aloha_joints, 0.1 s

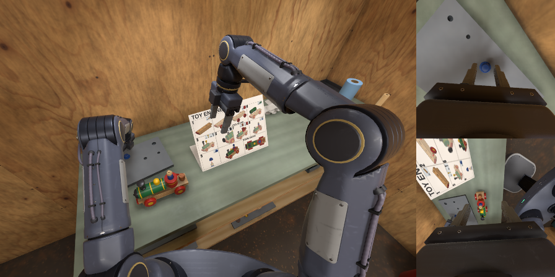R joints -32 40 -1 57 -7 93 92, 496 12 389, -8 15 -99, -87 -49 0, 72. L joints 10 59 -28 61 -16 44 64, 593 495 61, 8 33 -94, 97 -23 0, 39. Torso joints 596. Base. Camera 54 8 770, 69 6 -72, 9 -100 0
[0.168, 1.029, -0.489, 1.073, -0.271, 0.760, 1.125, 0.35, -0.550, 0.694, -0.014, 0.991, -0.120, 1.626, 1.612, 0.66, 0.596, 0.000, 0.000, 0.000]

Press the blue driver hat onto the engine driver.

[0.183, 1.062, -0.488, 1.062, -0.268, 0.736, 1.130, 0.35, -0.550, 0.694, -0.014, 0.991, -0.120, 1.626, 1.612, 0.66, 0.596, 0.000, 0.000, 0.000]
